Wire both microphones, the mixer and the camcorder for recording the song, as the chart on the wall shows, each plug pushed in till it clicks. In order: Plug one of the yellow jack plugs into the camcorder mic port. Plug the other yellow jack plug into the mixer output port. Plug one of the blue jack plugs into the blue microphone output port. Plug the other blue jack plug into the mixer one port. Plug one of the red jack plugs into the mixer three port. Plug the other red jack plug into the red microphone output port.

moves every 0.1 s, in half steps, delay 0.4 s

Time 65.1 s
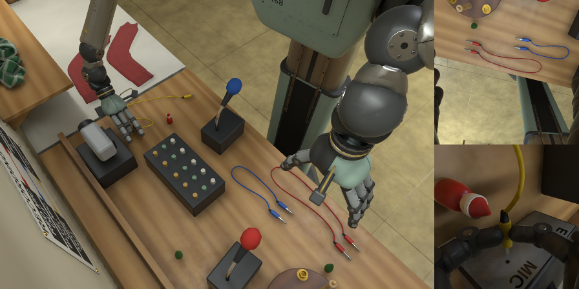C558 R428742413541569441546428448003t500488629i523575646m500509631r477574647e436626485 L551640314500600500423500563126t500576645i523426647m500426647r477426647e622538320

R488494494
R493496493
R496498498
R496498498
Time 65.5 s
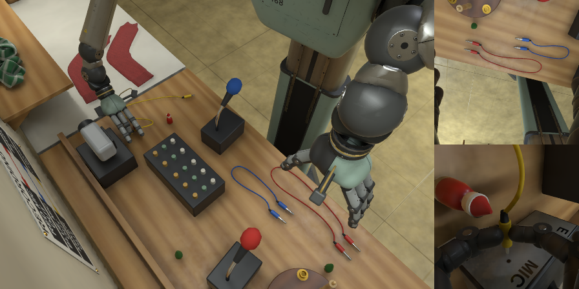C558 R427741413543569442546428447003t500488629i523577646m500509631r477576646e436627484 L551640314500600500423500563126t500576645i523426647m500426647r477426647e622538320

R498498497
R497498495
R495498496
R494498495t500509494i500501499m500485490r500502499
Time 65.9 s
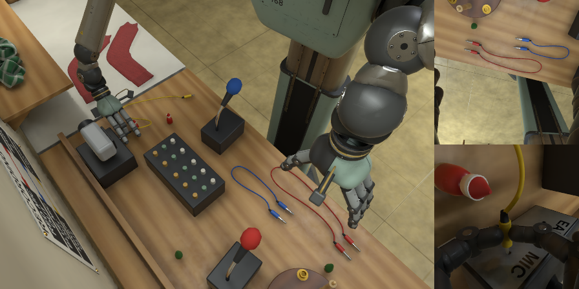C558 R426741412543569442545428448004t500488629i523577646m500509631r477576646e436627482 L551640314500600500423500563126t500576645i523426647m500426647r477426647e622538320

R494498495t500511493m500482488
R494498495t500512492m500480485
R494498495t500514491m500477483
R491496491t500515489m500475480
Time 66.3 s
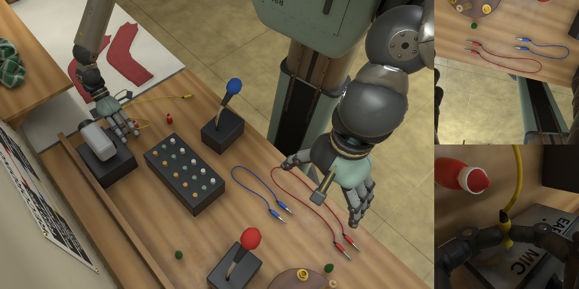C558 R425741411543569442545428448004t500488629i523577646m500509631r477576646e436628481 L551640314500600500423500563126t500576645i523426647m500426647r477426647e622538320

R490496493t500517488m500473478
R489496491
R487496489
R487496489
